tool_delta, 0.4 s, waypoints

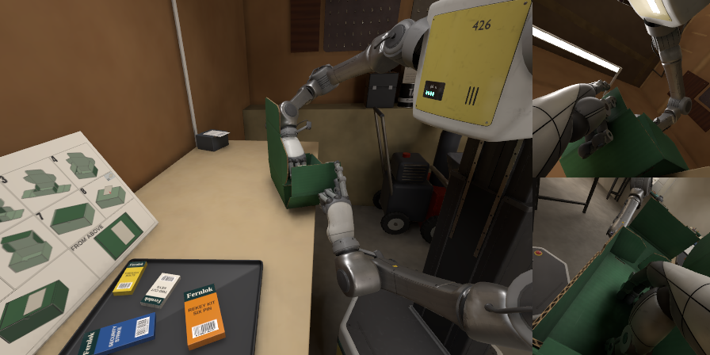R 91 395 803, 0 100 0, 16 0 -99, 61, tips 12 13 134, 25 90 135, 7 91 135, -12 90 131. L 157 370 641, -22 4 98, 1 100 -3, 0, tips 31 -105 100, 29 -155 104, 6 -38 82, -11 -34 77. Camera 1263, -2 43 90, 100 4 0

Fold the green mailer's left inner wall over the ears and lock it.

R501499509500501500498t500501500i500500500m500499502r500500500 L499501499500500500500t499501501i500500501m499501500r500500501
